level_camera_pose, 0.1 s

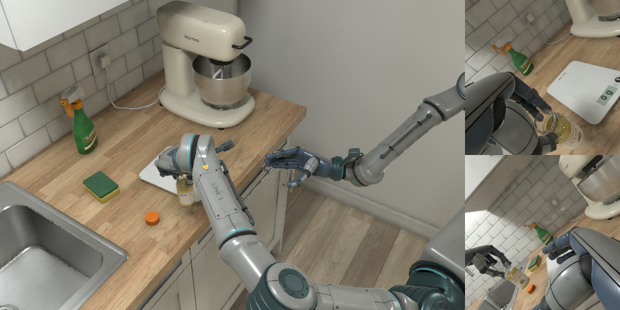R 119 785 833, -87 9 -49, -49 -8 87, 87, tips 15 -4 122, 21 99 121, 4 99 123, -12 99 119, -28 97 101. L -128 774 797, 1 99 13, 64 10 -76, 25, tips 15 -25 122, 24 -66 123, 6 -64 123, -8 -29 64, -17 -31 56. Camera 945, 0 66 75, 100 0 0
R530696458413509451451492587087t500500500i500500500m500500500r500500500l500500500 L468694449501599513564510424025t500500500i500500500m500500500r500500500l500500500

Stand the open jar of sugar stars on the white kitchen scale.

R530692458413509452451492587087 L468690449501599514564510424011t502484496i498511498m501506498r500500499l500500501
